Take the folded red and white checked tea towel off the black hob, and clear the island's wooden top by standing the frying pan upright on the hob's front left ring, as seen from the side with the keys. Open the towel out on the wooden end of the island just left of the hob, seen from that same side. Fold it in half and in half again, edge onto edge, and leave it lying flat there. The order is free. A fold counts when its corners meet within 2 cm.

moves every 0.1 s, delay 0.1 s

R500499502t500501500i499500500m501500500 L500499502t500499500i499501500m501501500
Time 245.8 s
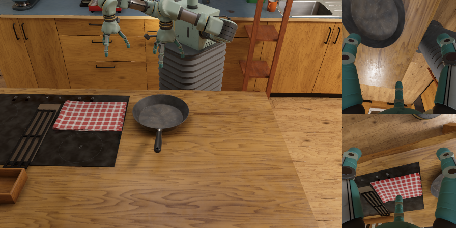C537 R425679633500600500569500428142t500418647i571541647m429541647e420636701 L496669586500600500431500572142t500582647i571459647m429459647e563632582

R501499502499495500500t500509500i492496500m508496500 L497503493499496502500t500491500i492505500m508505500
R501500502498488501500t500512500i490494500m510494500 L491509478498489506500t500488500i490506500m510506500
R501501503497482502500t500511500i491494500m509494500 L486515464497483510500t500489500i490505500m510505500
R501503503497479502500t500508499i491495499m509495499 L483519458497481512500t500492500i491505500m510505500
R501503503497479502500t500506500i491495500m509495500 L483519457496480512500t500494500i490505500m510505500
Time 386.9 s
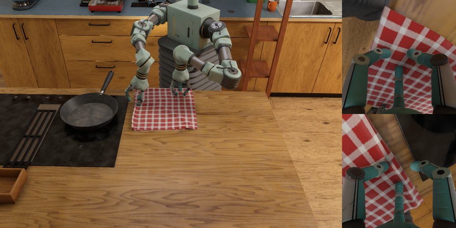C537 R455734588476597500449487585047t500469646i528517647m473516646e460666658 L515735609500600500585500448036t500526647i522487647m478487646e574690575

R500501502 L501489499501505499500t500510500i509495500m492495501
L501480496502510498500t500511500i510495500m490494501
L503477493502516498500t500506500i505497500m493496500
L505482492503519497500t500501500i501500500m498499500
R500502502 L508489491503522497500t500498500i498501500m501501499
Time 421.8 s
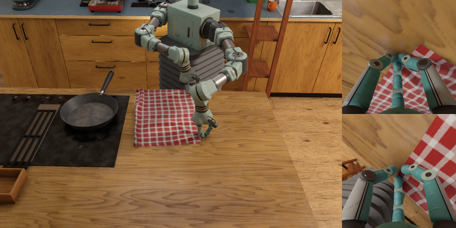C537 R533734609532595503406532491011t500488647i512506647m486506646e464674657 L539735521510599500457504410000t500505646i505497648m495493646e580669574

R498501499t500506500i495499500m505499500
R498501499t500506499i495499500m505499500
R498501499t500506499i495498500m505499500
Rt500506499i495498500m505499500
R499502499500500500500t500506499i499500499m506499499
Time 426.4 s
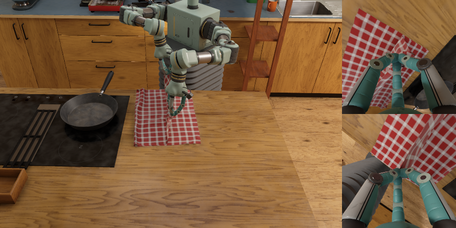C537 R496698605523597488403522489000t500497646i504506646m492501647e443647670 L502699518486596477459473413000t500505646i505497648m496492646e566655574

R460461499496500505500 L460461501489500508500
R460461500496501505500 L461461500489500508500
R461460500496501505500 L461460500489500508500
R461460500496501505500 L462461500489500508500
R461460499497500505500 L461460501489500508500
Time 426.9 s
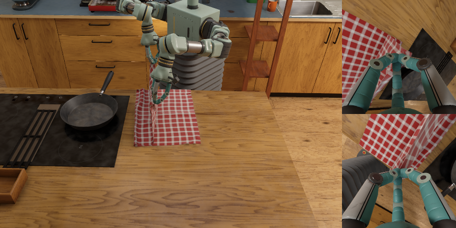C537 R479682603516597482402514489000t500497646i504506646m492501647e440635678 L484682517474589463464455418000t500505646i505497648m496492646e557649576

R460461500497501505500 L461461501489500508500
R461462500497501505500 L461462501489500508500
R463466500497501505500 L462467501489500508500
R464470500497500505500 L464470501489500507500
R466476500498501505500 L467477500490500507500
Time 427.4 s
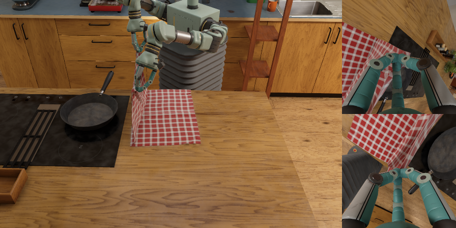C537 R461665602509597477401507489000t500497646i504506646m492501647e441625683 L467666516464579449470439427000t500505646i505497648m496492646e545644580

R470481500498501505500 L470481501491500506500
R480489501 L480489501
L490494502497500502500
R498498502
hold
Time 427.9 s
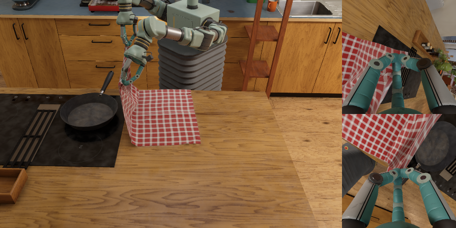C537 R450658601504597475401501490000t500497646i504506646m492501647e443622684 L455659515459570441475430434000t500505646i505497648m496492646e537643583

R501499502
hold
hold
R500500503
hold
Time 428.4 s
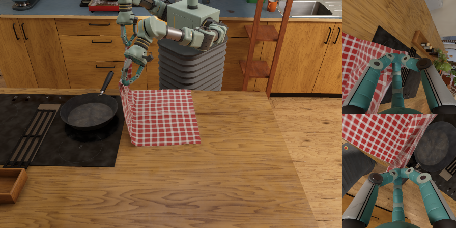C537 R450658601503597475400501490000t500497646i504506646m492501647e443622684 L455659515459570441475429434000t500505646i505497648m496492646e537643583

hold
hold
R501499503
hold
hold
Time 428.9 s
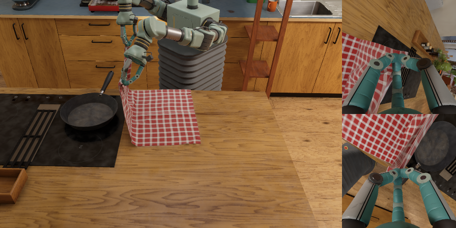C537 R450658601504597475401501490000t500497646i504506646m492501647e443622684 L455659515459570441475429434000t500505646i505497648m496492646e537643583

hold
hold
hold
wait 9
R510503503500500498500 L510502503502500498500
R520508503501499497500 L520507503505500496500
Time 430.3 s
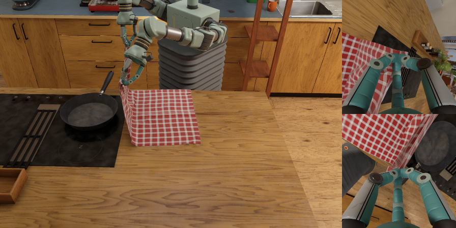C537 R450658602504597475401501490000t500497646i504506646m492501647e443622684 L455659515459570441475429434000t500505646i505497648m496492646e537643583

R529515503501499496500 L530513503507500495500
R532519503501499497500e496515492 L533517502508500495500
R534524503502500496500 L534522503508500494500
R533527504502500496500 L533526503509500494500
R533530504503499495500 L532530504509500493500
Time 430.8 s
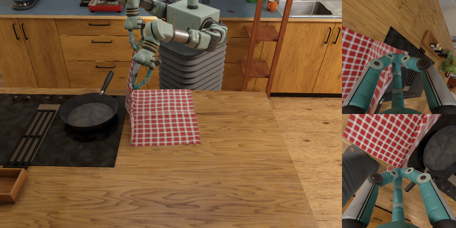C537 R461665602508597476401506489000t500497646i504506646m492501647e441626683 L467665516463577448470437428000t500505646i505497648m496492646e545644580

R533531504502499496500 L533531503509500494500
R534533503503499495500 L534532504509500493500
R534533503503500496500 L535532503510500494500
R534533503503499495500 L534531503509500493500
R533532504503499496500 L534531503509500493500
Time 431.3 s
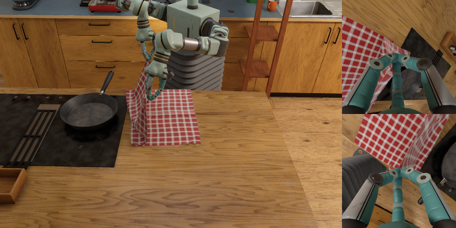C537 R476679603515597481401513489000t500497646i504506646m492501647e440634678 L481680517471587459465451420000t500505646i505497648m496492646e556649577

R533532504503499496500 L533531504509500493500
R532532504503500496500 L532531504509500493500
R532532503503500496500 L532531503509500493500
R531531503503499497500 L531530503509500493500
R530530503504499497500 L531530503509500493500
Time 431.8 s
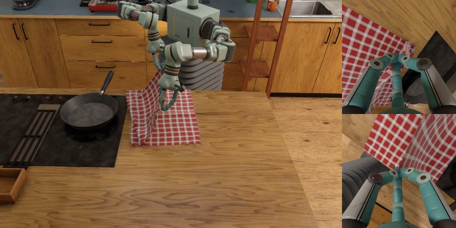C537 R490694604521597486402519489000t500497646i504506646m492501647e442644672 L496694518481594472461466415000t500505646i505497648m496492646e563654575

R530530503505499497500 L530529503508500493500
R530529503505499497500 L530528503508499493500
R530529503505499498500 L529528503508499493500
R530529503505499498500 L529528503508499493500
R529529503505500498500 L529528503508500493500
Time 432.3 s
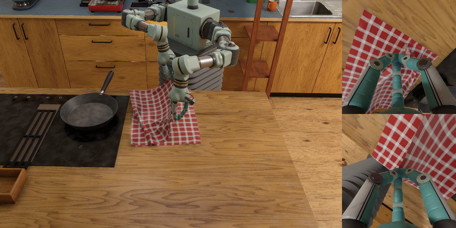C537 R504708604525597493404524489000t500497646i504506646m492501647e448653666 L509708518491598484458482411000t500505646i505497648m496492646e568658574

R529530503505500498500 L530529503508500493500
R529529503504499498500 L530529503508500493500
R529530503504499498500 L530529503508500493500
R528527503504499497500 L528527503507500493500
R520519503503500498500 L519518503505500495500
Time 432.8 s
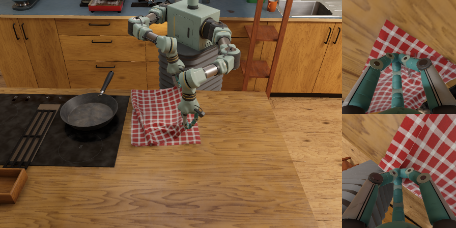C537 R516721605527596500404527490000t500497646i503506646m492502647e456662660 L522721519501600496457497410000t500505646i505497648m497492646e570663573

hold
hold
hold
hold
hold
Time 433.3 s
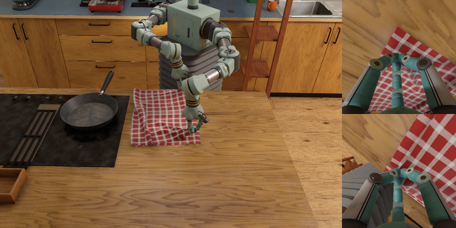C537 R521726605529596503405529491000t500497646i503506646m492502647e459666658 L527726519506600501457503410000t500505646i505497648m497492646e570665573

hold
R501498501 L501498501
hold
R500498501 L501498502
hold
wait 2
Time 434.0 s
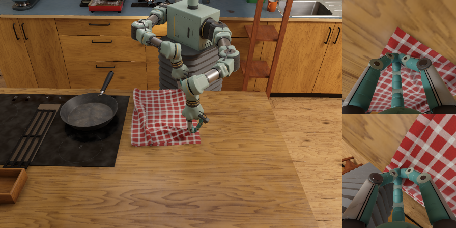C537 R521726605529596503405529491000t500497646i503506646m492502647e460666658 L527726519506600501457503410000t500505646i505497648m497492646e570665573

R504502502 L504502502
R507506503500500499500e505512497 L508507503
R510510503 L511510503500500499500
R510510503 L511510503
R509510503500500499500 L510510503500500499500
R509508503 L510508503500500499500
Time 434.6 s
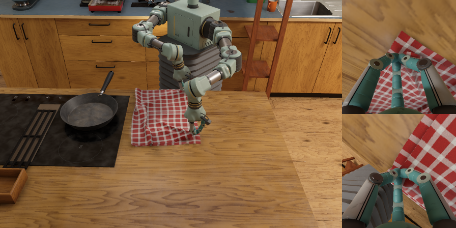C537 R524729605530595503405530491000t500497646i503506646m492502647e461669657 L530729519506600501457503410000t500505646i505497648m497492646e572666573

R509506503 L509505503
R509504503500500499500 L509503502500500498500
R508503502 L509503502
R507503502500500498500 L508502503
R505501502 L506501503
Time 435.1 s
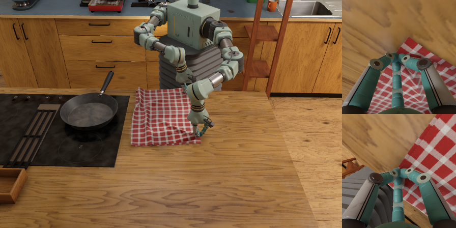C537 R528732606531595503406532491000t500497646i503506646m492502647e463672657 L534733520508600501457504410000t500505646i505497648m497492646e575667573

hold
R501498502
hold
hold
hold
hold
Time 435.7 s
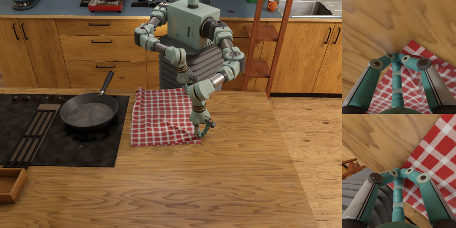C537 R529733606533594503406533491000t500497646i503506646m492502647e463673657 L536733520508600501457505410000t500505646i505497648m497492646e576668573

R500501502 L501500502
R500503502 L503501503
R500504502 L504503503
R500504502 L505503504
hold
hold
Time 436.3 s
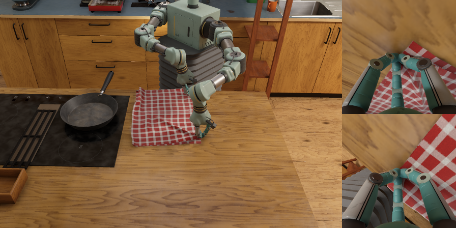C537 R529734606533594503406533491000t500497646i503506646m492501647e464674657 L537735520508600501457504410000t500505646i505497648m497492646e577668574

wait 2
R501500503t500531475i465476462 L501500500m533524464
R501500504t500523482i472480472m531485472 L502500499t500477482i469518469m527520473
R502499505t500500494i494493491m510498490 L503500498t500499495i492505489m506507492
R502499506t500483500i516505500m489510499 L504499498t500518500i514492498m484496500
R502499506t500479501i521509502m484513501 L503499498t500522502i517488500m478492503
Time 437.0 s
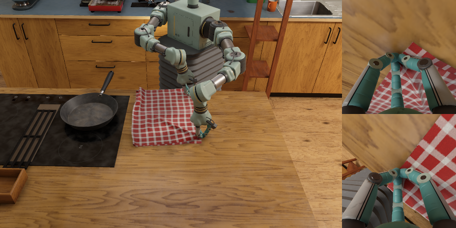C537 R530734606533594503406533491000t500495646i504505645m492501646e463674657 L537735520508600501457505410000t500506645i506498647m499491644e577668574

R501498506t500480503i518510503 L503498499t500523503m480492504
R501498506t500489501 L502498499t500519502m488497502
R501499505t500496500i509506502m494504501 L502499499t500515501m492499501
R502499504i507505502m495503501 L502500498t500510501m494500501
R502499504i507505502m495503501 L502500498t500504501i497502499m500502500
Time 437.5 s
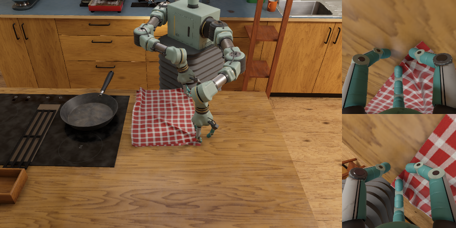C537 R531734608533594503406533491035t500473647i521511645m479513646e462674657 L539735518508600501457504410041t500532646i523487647m477486646e577668573

R502499505 L502500498t500488497i484509493m515510494
R502499505i506505502m496502501 L503500498t500475491i471517483m529518483
R502500505 L503499498t500468484i466520473m536521473
R502500505i504504502m498501501 Lt500506504i515492506m487492506
Ri503503502 L501497501m482486510
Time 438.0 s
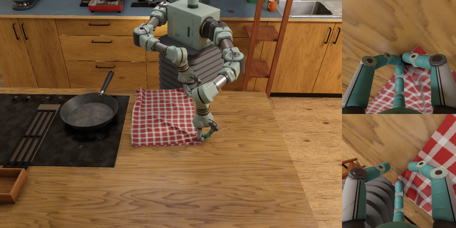C537 R531734609533594503406533491041t500472647i525514646m475515647e462674657 L540735516508600501457505410000t500512638i504501636m494500637e576669573

R501500504m499500501
hold
Ri500502501m501499500 Lt500502500
Lt500502499
Ri498501501m502499500 Lt500503499m498498500
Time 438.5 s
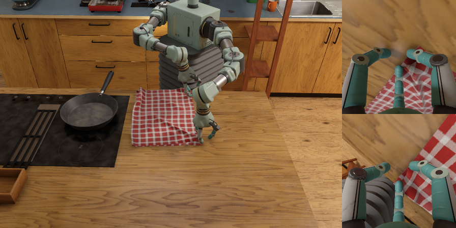C537 R531733610532595503406533491043t500472647i527515647m474515647e462674657 L540735516508600501457504410036t500526646i523487646m478487646e576668573

Lt500501500
R501497502i498501501 L500496502i500499500m497498501
R501489503i498501500m501500499 L501487502t500500501
R501481503 L503478502
R500474502 L507471503m500500501
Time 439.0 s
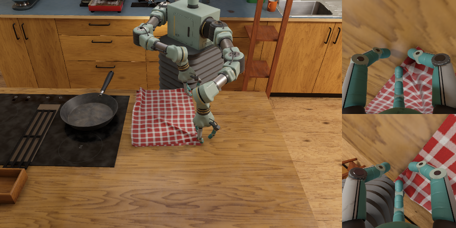C537 R532732610533595503406533491040t500472647i525515648m476514647e462673657 L540733516508600501458505410040t500528646i524486646m475485647e576668573

R500472502i499499499 L510471504m501501500
R500472502 L513472504
R500476502 L512476503
R500484502i500499500 L508484502
R500492501 L503492502
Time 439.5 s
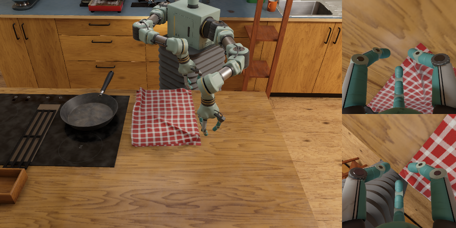C537 R532721610533594503406533491039t500472647i523514647m476514646e462666657 L544722517508600501457504410040t500528646i524486646m476486647e580662574

hold
hold
hold
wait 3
L500498503
hold
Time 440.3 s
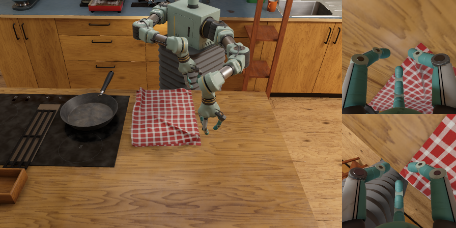C537 R532720610533594503406533491039t500472647i524514647m476514646e462665657 L545721517508600501457505410040t500528646i524486646m476486647e581661574

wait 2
L490501506501499500500t500503500i503498500m497498499
L479504510502499501500
L469507513503499502500m498499500
L468508513504499503500
L470509513504499503500
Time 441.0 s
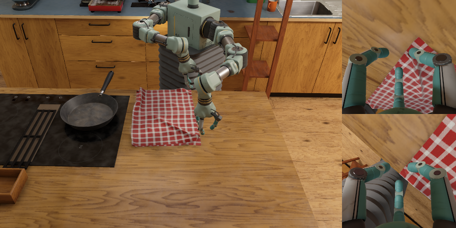C537 R532720610533594503406533491039t500472647i524514647m476514646e462665657 L539723519508600503458506409045t500531647i526485646m473485646e577662574

L473510512503499503500
L481513509502499502500
L488517506
L496518504
L498516503
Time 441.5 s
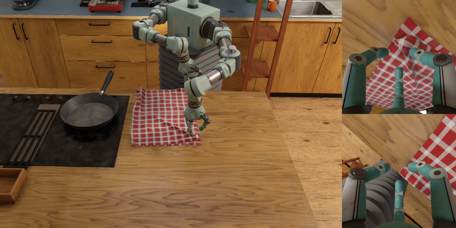C537 R531720610533594503406533491039t500472647i524514647m476514646e462665657 L528728522504600508459509409046t500531647i526484646m473485647e571666573

L500512503
L500508502
L500504502
hold
hold
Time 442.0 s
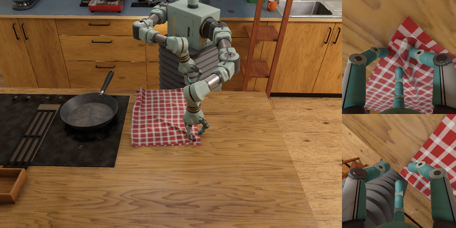C537 R532720610533594503406533491039t500472647i524514647m476514646e462665657 L528734523504600508459509409045t500530646i526484646m473485647e570669573

hold
Lt500497501i497502500m504502500
L500500502t500496501i496503500
L500500501t500496500m505503500
L500501500t500495500i496503500m505503500
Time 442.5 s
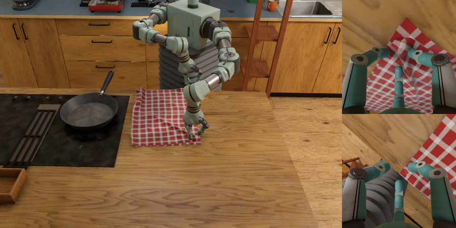C537 R531720610533594503406533491039t500472647i524514647m476514646e462665657 L528734522504600507459508409039t500527647i524486647m476486647e570669573

L500500500t500495500i496502500m505503500
Lt500496500i496502500m505503500
L500499501t500496500i496502500m505503500
L500500501t500496500i496502500m505503500
L500500500t500496500i496502500m505503500
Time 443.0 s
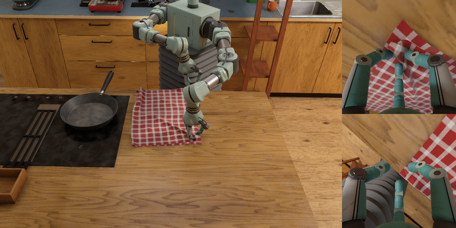C537 R532720610533594503406533491039t500472647i524514647m476514646e462665657 L527734521504600507459508409025t500520646i518489647m483490647e569669573

Lt500496501i496503500m505503500
L500499500t500496501i496503500m505503500
Lt500496501i496503500m505503500
L500500500t500495500i495502500m505503499
L500500501t500495500i495502500m506503500
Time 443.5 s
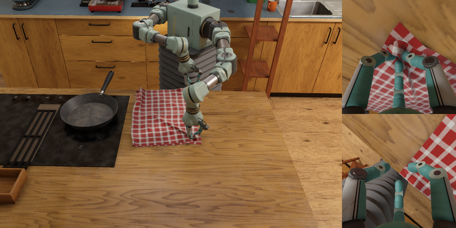C537 R532720610533594503406533491039t500472647i524514647m476514646e462665657 L527734521504600508459508409011t500514647i513493647m490494647e567669573

L500500500t500495500i495503500m505503500
Lt500495500i495503500m505504500
L500500500t500494499i495503499m507505498
Lt500497499i494504499m503503498
L500500500t500498499i494505499
